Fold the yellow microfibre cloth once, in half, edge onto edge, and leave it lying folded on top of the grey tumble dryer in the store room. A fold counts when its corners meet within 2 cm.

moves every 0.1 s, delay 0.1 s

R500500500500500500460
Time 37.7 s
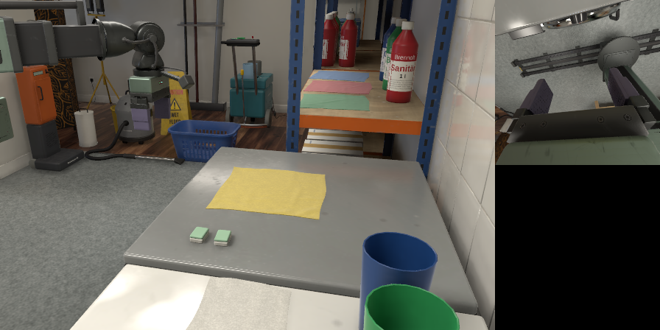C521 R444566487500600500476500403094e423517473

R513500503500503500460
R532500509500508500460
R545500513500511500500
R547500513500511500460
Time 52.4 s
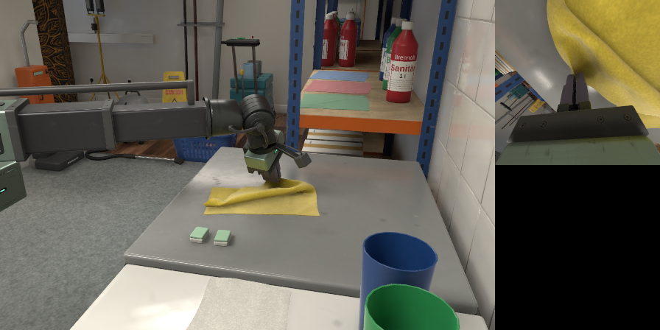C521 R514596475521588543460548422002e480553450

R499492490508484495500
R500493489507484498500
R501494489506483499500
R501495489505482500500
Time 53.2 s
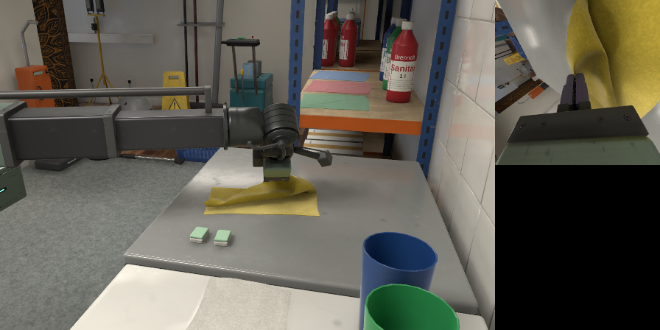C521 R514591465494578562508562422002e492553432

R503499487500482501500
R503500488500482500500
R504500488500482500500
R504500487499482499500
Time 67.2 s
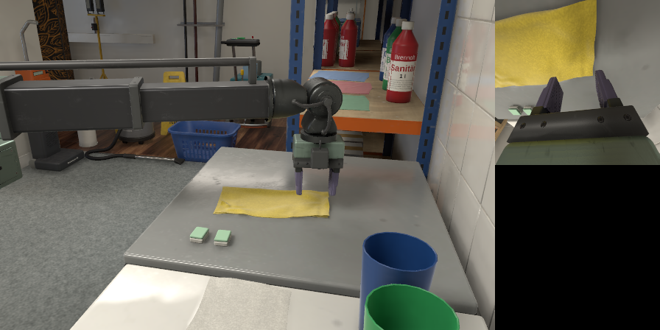C521 R534588443500600500600500495056e509540440

R500471500e501479500
R500472500e500479500
R500472500e500479500
R500473500e501479501
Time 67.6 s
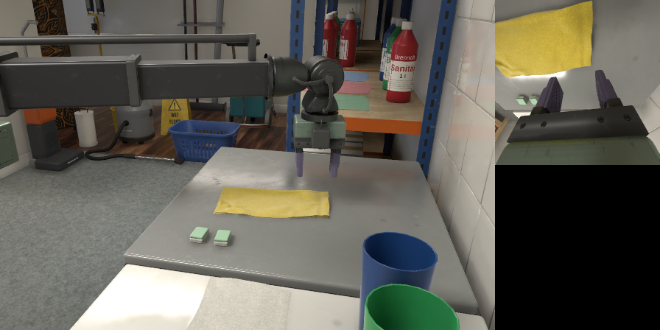C521 R534577443500600500600500495056e509527440

R500476500e500479501
R500483500e500483501
R500492500e501492500
hold
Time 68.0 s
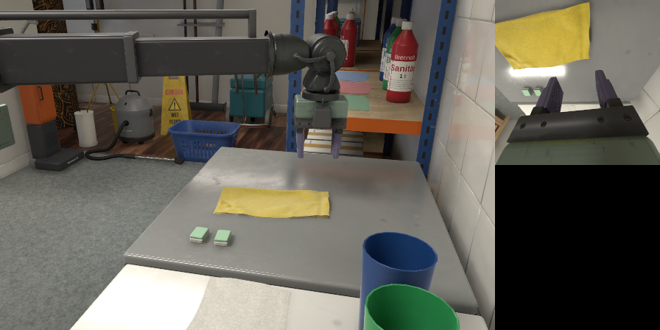C521 R534569443500600500600500495056e509520440

hold
R484501498500500500538
R468500495
R462499494
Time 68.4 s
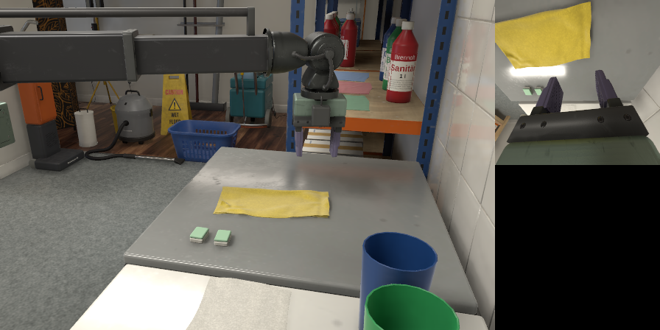C521 R529569442500600500600500495056e502520438

R463500494
R463501494
R465500494
R479500497
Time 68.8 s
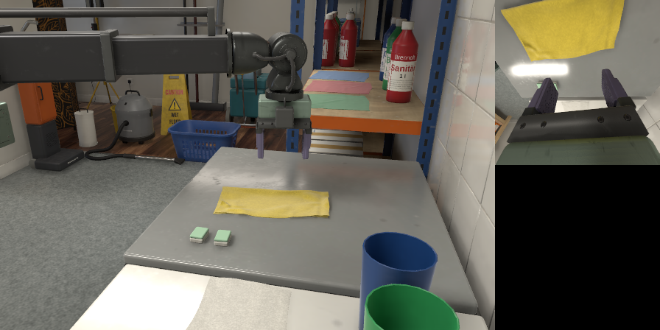C521 R513569439501600500600499495089e486520435

R494500499
hold
hold
hold
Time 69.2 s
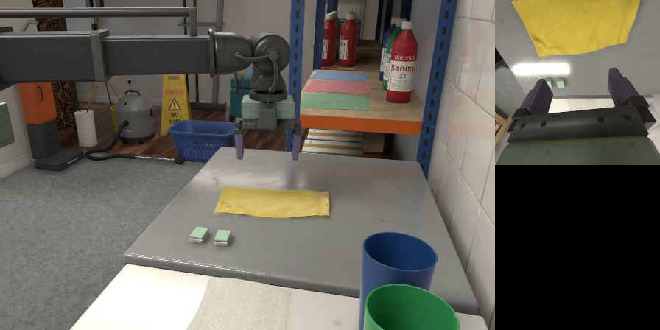C521 R509569439500600500600500495094e484520435

hold
hold
hold
hold
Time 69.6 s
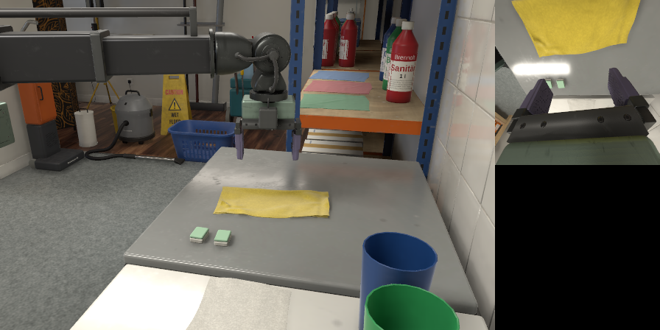C521 R509569439500600500600500495094e484520435

hold
hold
hold
hold
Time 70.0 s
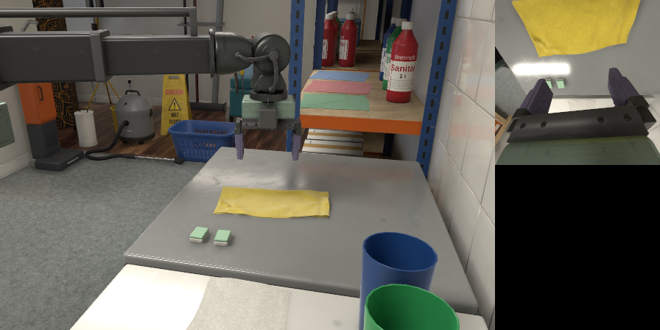C521 R509569439500600500600500495094e484520435

done
